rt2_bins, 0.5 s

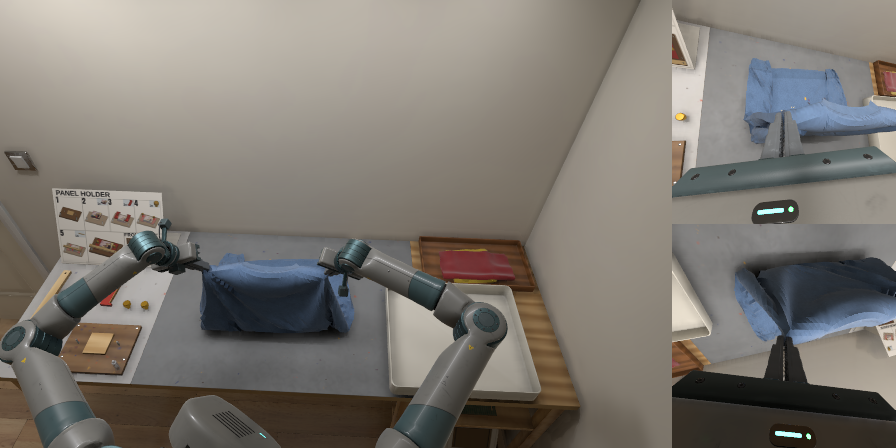R 724 -123 301, 47 28 -84, 8 93 36, 4. L 717 266 301, 48 -27 -84, 11 -93 36, 4. Base. Camera -127 -174 1349, 71 3 -70, 5 -100 2

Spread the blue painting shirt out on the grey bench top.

0 95 127 89 132 137 131 248 95 128 90 124 137 126 248 128 128 128
